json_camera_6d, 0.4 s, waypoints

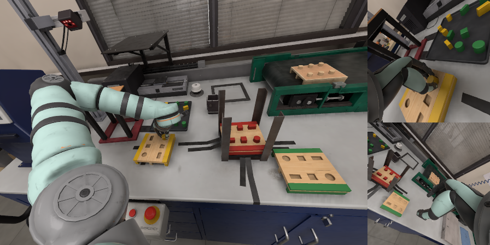R 322 -75 126, 16 74 65, 25 -67 70, 26, tips 13 13 104, 13 66 105, 5 36 62. L -87 60 641, 17 72 67, 75 35 -57, 15, tips 12 -25 104, 20 -52 105, 5 -53 105. Base. Head 46 33. Camera 498, -15 -74 -65
{"right": {"position": [0.322, -0.075, 0.126], "rotation": [-0.956, -0.054, 0.290, 0.250, -0.668, 0.701], "gripper": 0.026, "thumb": [0.013, 0.013, 0.104], "index": [0.013, 0.066, 0.105], "middle": [0.005, 0.036, 0.062]}, "left": {"position": [-0.087, 0.060, 0.641], "rotation": [0.642, -0.595, 0.484, 0.748, 0.347, -0.565], "gripper": 0.015, "thumb": [0.012, -0.025, 0.104], "index": [0.020, -0.052, 0.105], "middle": [0.005, -0.053, 0.105]}, "base": [0.000, 0.000, 0.000], "head": [0.796, 0.569]}

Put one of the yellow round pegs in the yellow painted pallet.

{"right": {"position": [0.323, -0.075, 0.126], "rotation": [-0.956, -0.054, 0.290, 0.250, -0.668, 0.701], "gripper": 0.026, "thumb": [0.013, 0.012, 0.104], "index": [0.013, 0.067, 0.105], "middle": [0.005, 0.037, 0.062]}, "left": {"position": [-0.087, 0.060, 0.641], "rotation": [0.642, -0.595, 0.484, 0.748, 0.347, -0.565], "gripper": 0.017, "thumb": [0.012, -0.024, 0.104], "index": [0.020, -0.054, 0.105], "middle": [0.005, -0.054, 0.105]}, "base": [0.000, 0.000, 0.000], "head": [0.793, 0.569]}
